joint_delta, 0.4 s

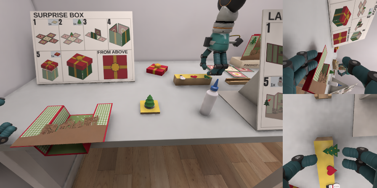R joints 95 73 -120 73 119 -56 -151, 494 -470 56, 0 0 -100, -93 38 1, 42, tips 0 -30 129, 12 29 131, -12 29 130. L joints 8 23 2 106 82 -54 121, 477 165 76, 60 -76 -24, 15 -20 97, 48, tips 0 33 146, 12 -32 147, -12 -32 147. Torso joints 483. Base. Head -24 34. Camera 189 -36 257, 76 -34 -56, -41 -91 0

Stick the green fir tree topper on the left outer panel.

R496499500499500504500499t500500500i500500500m500500500 L500500500500500500500501t500500500i500500500m500501500 B500500500
